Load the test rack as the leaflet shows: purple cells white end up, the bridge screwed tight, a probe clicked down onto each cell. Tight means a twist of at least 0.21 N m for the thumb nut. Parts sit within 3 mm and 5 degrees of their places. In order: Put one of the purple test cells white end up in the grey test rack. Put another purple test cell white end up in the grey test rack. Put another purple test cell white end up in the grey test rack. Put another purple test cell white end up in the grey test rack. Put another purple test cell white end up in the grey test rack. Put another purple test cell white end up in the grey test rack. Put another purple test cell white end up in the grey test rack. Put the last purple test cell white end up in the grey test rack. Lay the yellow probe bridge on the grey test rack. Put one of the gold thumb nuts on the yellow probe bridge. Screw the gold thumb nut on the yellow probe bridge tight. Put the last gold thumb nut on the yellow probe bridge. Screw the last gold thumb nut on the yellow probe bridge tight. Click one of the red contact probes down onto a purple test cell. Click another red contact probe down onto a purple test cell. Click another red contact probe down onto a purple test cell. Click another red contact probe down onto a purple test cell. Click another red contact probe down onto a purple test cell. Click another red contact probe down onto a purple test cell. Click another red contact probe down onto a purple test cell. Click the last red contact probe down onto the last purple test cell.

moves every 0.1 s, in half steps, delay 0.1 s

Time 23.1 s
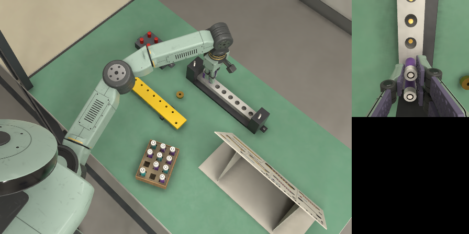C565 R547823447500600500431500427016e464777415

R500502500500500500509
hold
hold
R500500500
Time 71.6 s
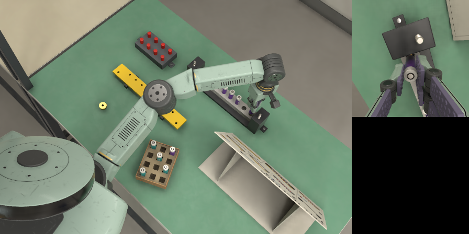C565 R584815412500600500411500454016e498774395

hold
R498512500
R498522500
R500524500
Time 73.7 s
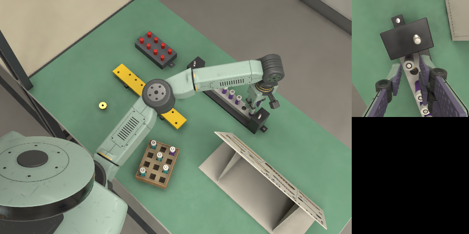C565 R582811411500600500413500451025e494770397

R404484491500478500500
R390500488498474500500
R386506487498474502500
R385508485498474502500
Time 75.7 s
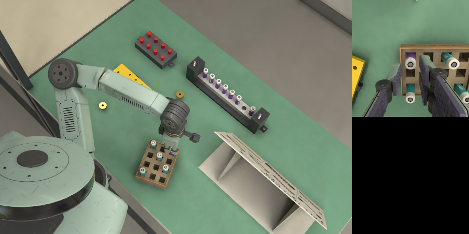C565 R509816371500600500467500405025e427762407

R500520500
R500538500
R500542500
R500538500
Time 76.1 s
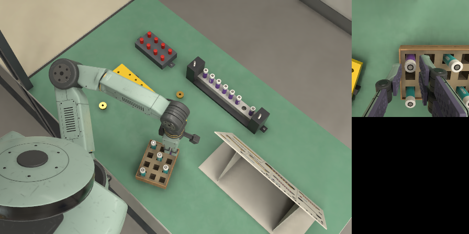C565 R509821372500600500467500406025e427764409

R500522500
R500508500
R500500500
hold
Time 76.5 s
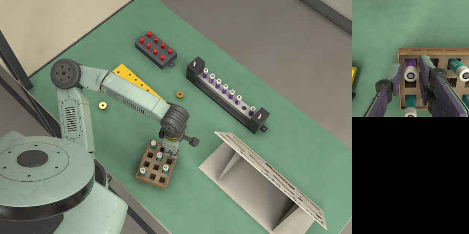C565 R509825371500600500467500406026e427765409

R500500500500498500487
R500500500
hold
hold
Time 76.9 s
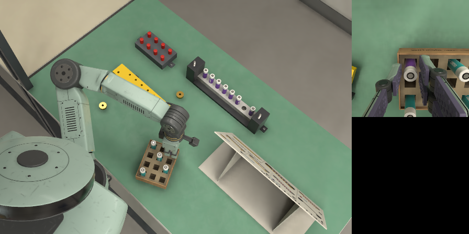C565 R509825371500600500468500405026e427765409

hold
hold
hold
hold
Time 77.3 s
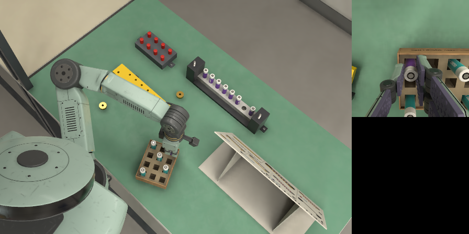C565 R509825371500600500468500405017e427765409

R500500500500500500494
hold
hold
R500472500
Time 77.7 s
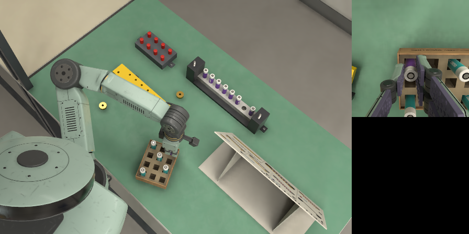C565 R509825371500600500468500405016e427765409

R500442500500502500500
R501418504500504500500
R503410515500508500500
R508422540500510502500
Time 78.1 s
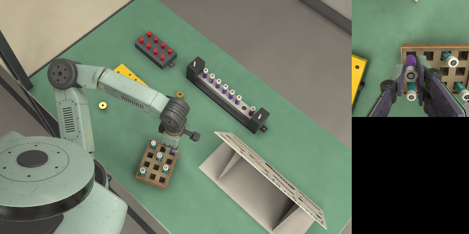C565 R509809373501600500465500406016e426760407

R517442567500512502500
R529470586500514500500
R540494592502512500500
R558504585502512500500
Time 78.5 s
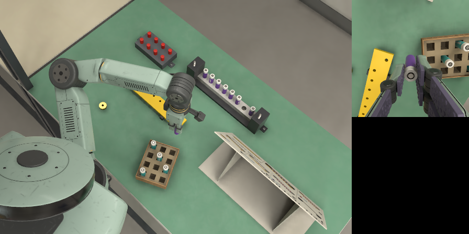C565 R515802389500600499457499410016e429762408

R574506576502512500500
R585506562502512498500
R592504551502512498500
R597504542502514498500
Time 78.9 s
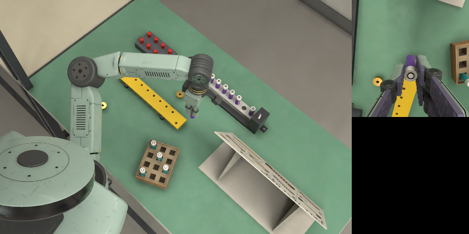C565 R532802404499600499449498414016e445764410

R601506535502514498500
R602506531502512498500
R602504529502512498500
R605504528503512496500
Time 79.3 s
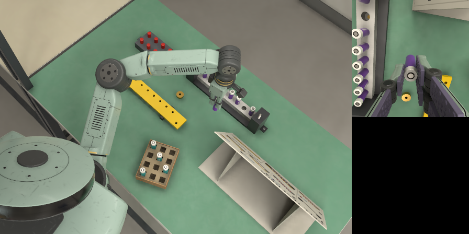C565 R553803411499600499441498419016e467765408

R603508527503512496500
R601522527502514498500
R589538524502512498500
R562552517502510498500
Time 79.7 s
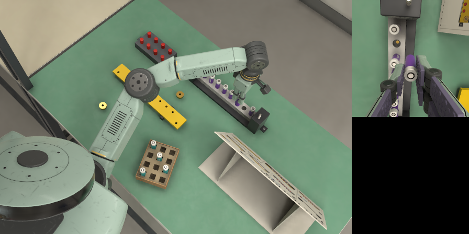C565 R574807417499600499434498425016e489769400

R531554508502508498500
R511536504
R504516501
hold
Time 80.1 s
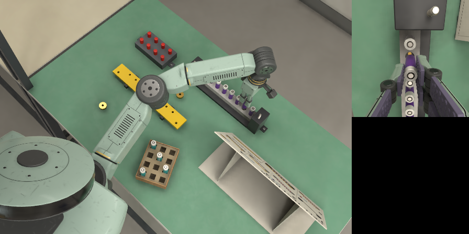C565 R578815418500600500431499428016e492773399

hold
hold
R500510500
R502520500
R502524502
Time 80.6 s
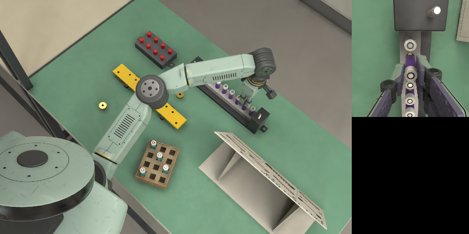C565 R578817418500600500431500428016e492774400

R500524500
R498526500
R500524500
R500514500
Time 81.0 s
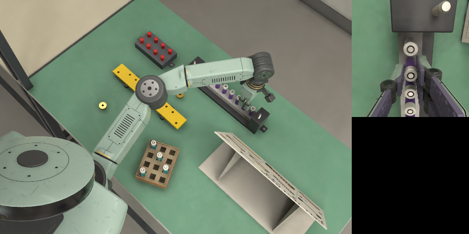C565 R578823418500600500431500428016e491776401

hold
hold
R500502500500500500510
R500502500500500500509
